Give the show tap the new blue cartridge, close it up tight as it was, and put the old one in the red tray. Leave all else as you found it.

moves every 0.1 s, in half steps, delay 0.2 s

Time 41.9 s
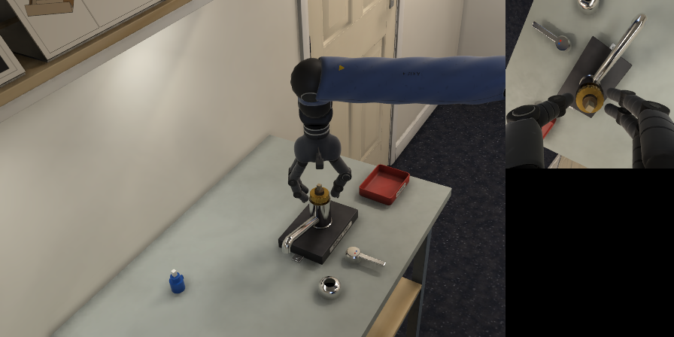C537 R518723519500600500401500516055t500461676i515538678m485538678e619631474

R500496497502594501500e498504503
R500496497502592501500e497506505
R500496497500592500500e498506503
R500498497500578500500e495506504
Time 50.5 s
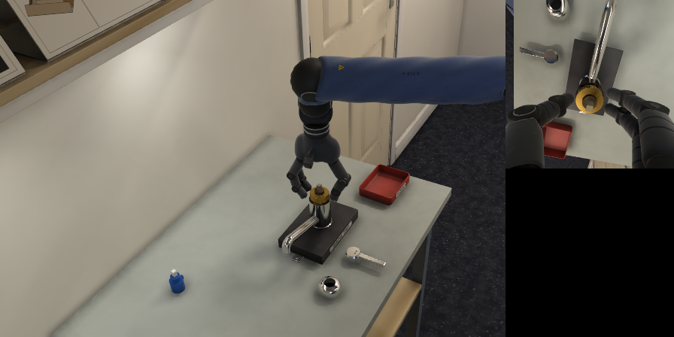C537 R518723519500600499413500550055t500461677i515538678m485538678e619631474

R500498497500592500500e495506504
R498498496500578500500e495506504
R498496496500542500500
hold
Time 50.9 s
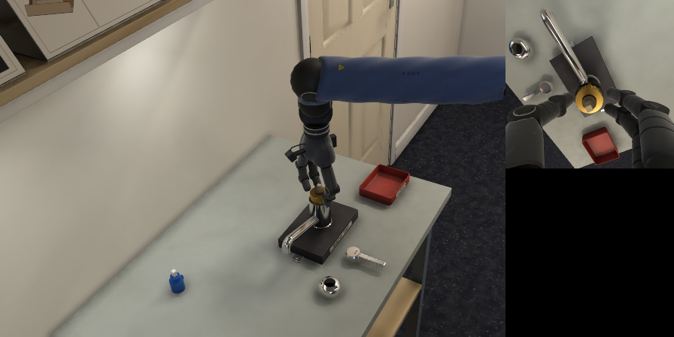C537 R518723519500600500465500594055t500461677i515538678m485538678e619631474

R500498497
hold
Rt500506500i500495500m500495500
hold
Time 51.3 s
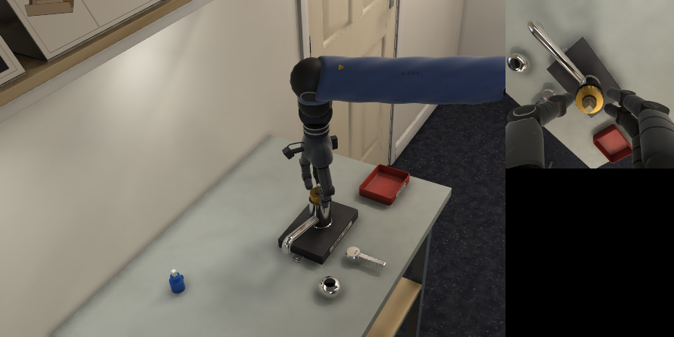C537 R518723519500600500476500597055t500461677i515538678m485538678e619631474

R500496497t500506500i500495500m500494500
Rt500501500i500494500m500494500
Ri500495500m500495500
Rt500500499i500494500m500495500
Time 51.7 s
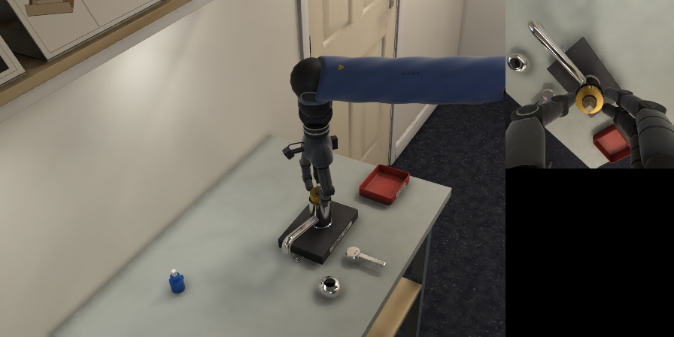C537 R518723519500600500476500597045t500465677i515533678m485532678e619631474

Ri500494500m500499500
Rt500510498i500495499m500495499
Rt500519495i500489496m500489496
Rt500527491i500483494m500482494
R500498497500496500500t500523493i500484495m500484495e495498497
R500496497500486500500t500524492i500483495m500483495e492482487
R500496497500470500500i500483494
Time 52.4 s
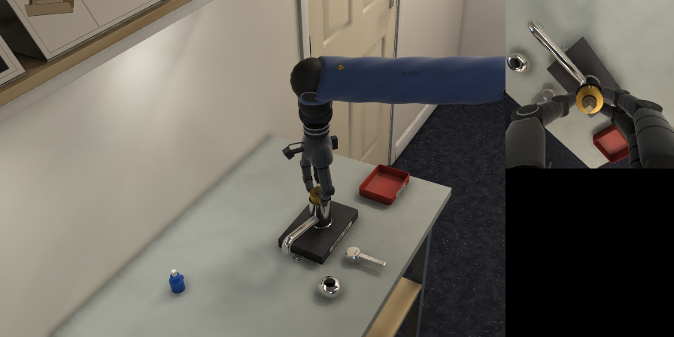C537 R518723519500600500476500597039t500466677i515528678m485528678e619631474

R500496497500448500500
R501496498500428500500m500482494
R501496498500414500500e492484490
R501496498500408500500
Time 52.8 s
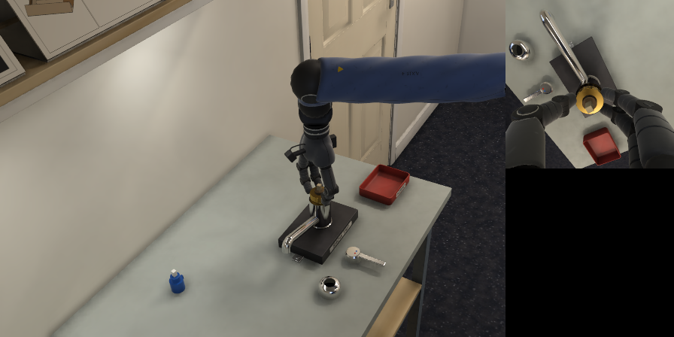C537 R518723519500600500454500589039t500467676i515528678m485528678e618628472

R501496498500402500500e490478483
R501496498500400500500
R501494498500400500500e487474481
R501496498500400500500
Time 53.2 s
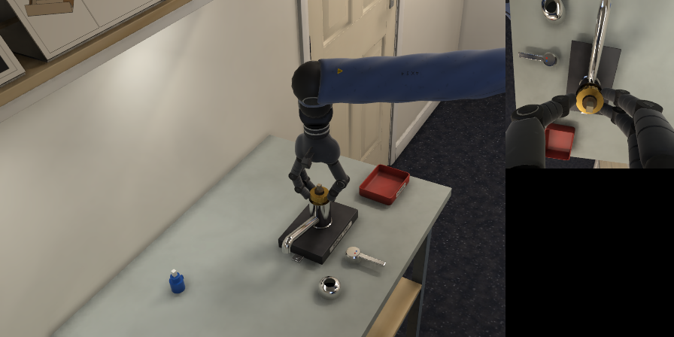C537 R518723519500600499408500538039t500467676i515528678m485528678e617623468

R501496498500400500500
R501494498500398500500e483472476
R501494498502398501500
R501494498503400500500
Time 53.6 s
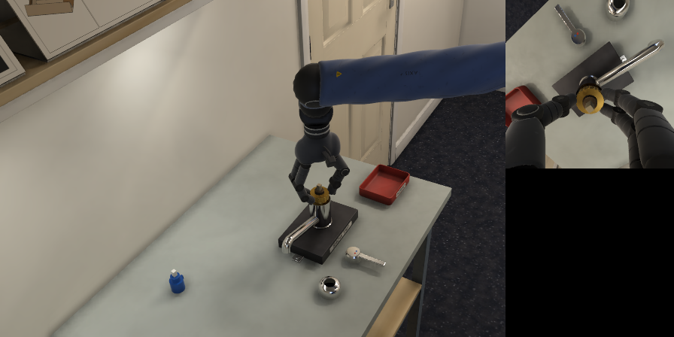C537 R518723519500600499407500464039t500467676i515529678m485528678e615617464

R501494498500400500500e478472472
R501496498500400500500
R501494498502400501500
R501494498502400501500e477474470
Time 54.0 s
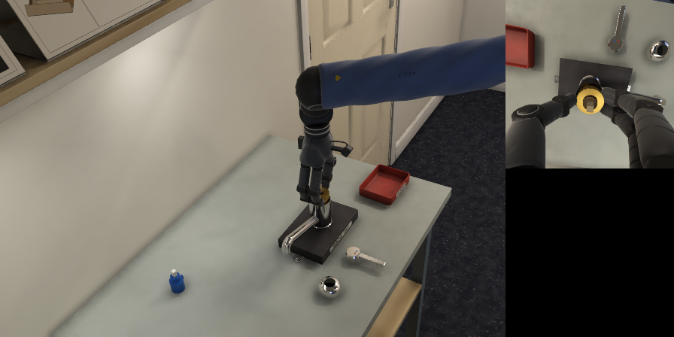C537 R518723519500600499459499409039t500468676i515529678m485529678e612610458

R501494498500400500500
R502494497501400498500
R502492497502404501500
R502492497502408501500
